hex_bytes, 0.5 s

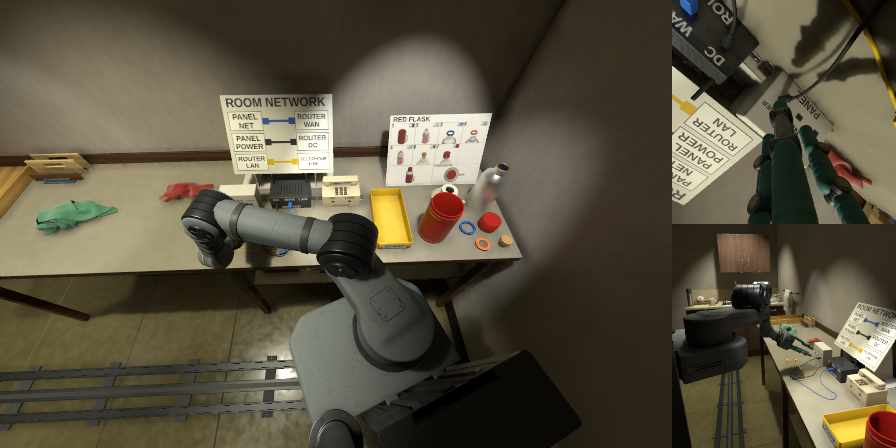R -352 809 580, -4 51 86, 3 86 -51, 34. Base. Camera 898, 0 84 55, 100 0 0

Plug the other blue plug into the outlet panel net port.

87B8257D48016F2760BB4800800800
